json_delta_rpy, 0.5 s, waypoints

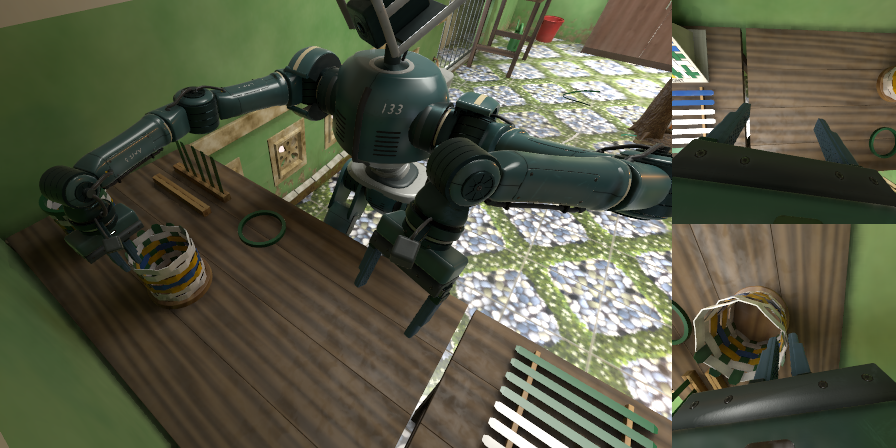R 644 -245 169, 0 0 -100, 100 6 0, 15. L 488 268 323, 38 -10 -92, -25 -97 0, 90. Base. Camera 718 337 732, -56 -39 -74, -59 81 2

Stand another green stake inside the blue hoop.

{"right": {"position": {"x": -61.0, "y": -61.3, "z": 25.5}, "rotation": {"roll": 0.1, "pitch": -0.4, "yaw": -0.3}, "grip": 0.18}, "left": {"position": {"x": -0.4, "y": 0.1, "z": 0.8}}, "base": {"forward": -0.4, "left": 0.0, "turn_left": 0.0}}
